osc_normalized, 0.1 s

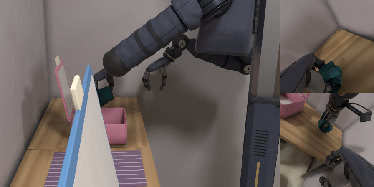R 349 -179 84, 0 -1 -100, 94 35 -1, 38, tips 15 20 124, 21 73 125, 4 73 125, -12 74 121, -28 76 109. L 526 -21 66, 0 1 -100, -95 -30 0, 19, tips 16 -25 124, 21 -59 125, 4 -60 126, -13 -54 122, -28 -56 109. Base. Camera -138 1306 510, 34 -90 -28, -94 -35 1

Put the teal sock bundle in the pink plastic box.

[0.000, 0.000, 0.000, 0.000, 0.000, 0.000, 0.21, 0.000, 0.000, 0.000, 0.000, 0.000, 0.000, 0.000, 0.000, 0.000, 0.000, 0.000, 0.000, 0.000, 0.000, 0.000, -0.005, 0.009, 0.023, 0.000, 0.000, 0.000, 0.63, 0.000, 0.000, 0.000, 0.000, 0.000, 0.000, 0.000, 0.000, 0.000, 0.000, 0.000, 0.000, 0.000, 0.000, 0.000, 0.000, 0.000, 0.000]
